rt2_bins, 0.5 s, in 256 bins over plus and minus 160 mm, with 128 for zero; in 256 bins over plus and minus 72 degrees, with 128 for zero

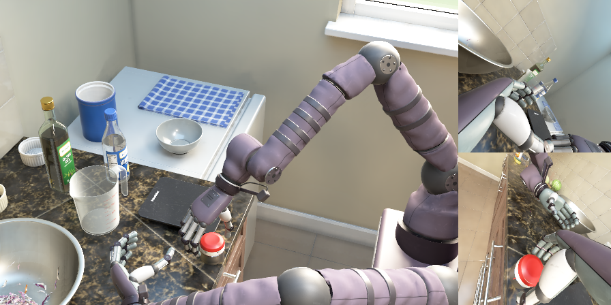R 576 106 950, 0 0 -100, 56 83 0, 79, tips 15 -5 140, 21 89 141, 4 89 140, -12 90 136, -27 93 121. L 679 229 1030, -13 -99 0, -99 13 0, 83, tips 15 7 140, 21 -91 141, 4 -92 141, -12 -92 136, -27 -95 121. Camera 263 1020 2008, 23 -75 -63, -95 -31 3

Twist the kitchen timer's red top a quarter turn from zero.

0 128 128 128 128 128 128 160 128 139 128 128 118 128 128 118 128 128 115 128 128 115 128 128 128 128 128 128 128 68 128 128 128 128 128 128 128 128 128 128 128 128 128 128 128
